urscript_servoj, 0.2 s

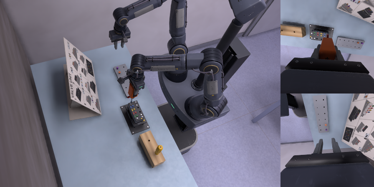R joints 22 5 14 102 -22 71 -91, 384 -338 287, 0 0 -100, 100 -1 0, 29. L joints -61 40 -32 84 3 72 34, 419 -43 283, 0 1 -100, 4 -100 -1, 42. Torso joints 596. Base. Camera 773 490 1349, -30 -40 -86, -90 42 12
servoj([0.3899, 0.0832, 0.2399, 1.7815, -0.3845, 1.2455, -1.5902]) # right
rq_move(187) # right
servoj([-1.0584, 0.6980, -0.5593, 1.4726, 0.0560, 1.2542, 0.5958]) # left
rq_move(158) # left
set_torso([0.596])
set_base([0.000, 0.000, 0.0000])

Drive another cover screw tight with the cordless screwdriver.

servoj([0.3897, 0.0839, 0.2400, 1.7801, -0.3846, 1.2465, -1.5901]) # right
servoj([-1.0550, 0.7059, -0.5566, 1.4763, 0.0575, 1.2519, 0.5915]) # left
rq_move(180) # left
set_base([0.000, 0.000, 0.0004])
